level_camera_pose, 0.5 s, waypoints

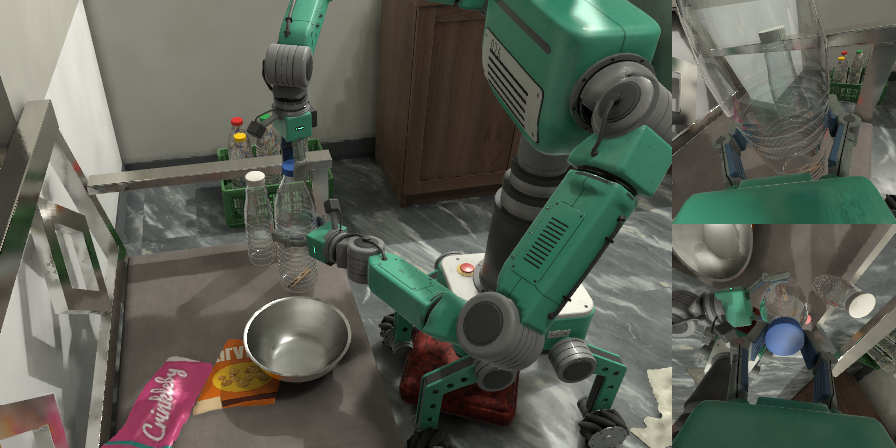R -84 671 1059, 0 100 1, -46 -1 89, 40. L -90 818 1064, -68 17 71, 72 0 69, 86. Camera 988, 0 61 79, 100 0 0
R479668515500600501454499589040 L478705516432517571572500569086

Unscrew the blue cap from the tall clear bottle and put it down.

R479669515500600500415500552031 L478706516431518571572500570084
